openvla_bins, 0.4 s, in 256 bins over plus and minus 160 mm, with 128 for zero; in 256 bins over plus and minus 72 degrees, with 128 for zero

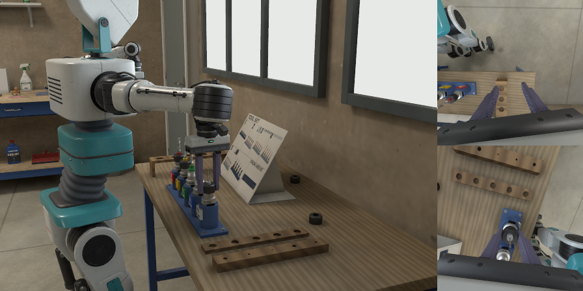R -32 130 1315, 1 97 24, -91 11 -40, 42. L -362 -159 1859, 1 97 24, -47 -21 86, 64. Base. Camera 580, -1 -97 -24

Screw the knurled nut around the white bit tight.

128 128 128 129 210 148 64 128 128 128 128 128 128 127 128 128 128
